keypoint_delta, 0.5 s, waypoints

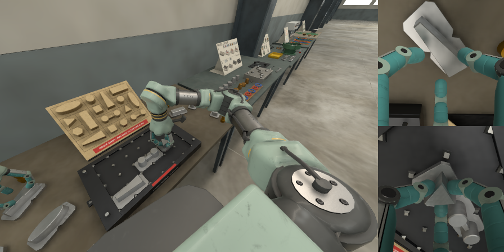R -107 448 365, 0 100 0, -21 0 -98, 18, tips 0 -17 145, 14 8 146, -16 9 146. L -590 462 155, 0 100 0, -99 0 17, 47, tips 0 32 146, 27 -16 147, -27 -16 146. Base. Camera 493, 0 69 73, 100 0 0

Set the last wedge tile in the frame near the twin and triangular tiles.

R502515501497500503495499494t500527483i465482471m536480470 L501527498496501502505501500t500499500i500500500m500500500 B500500500
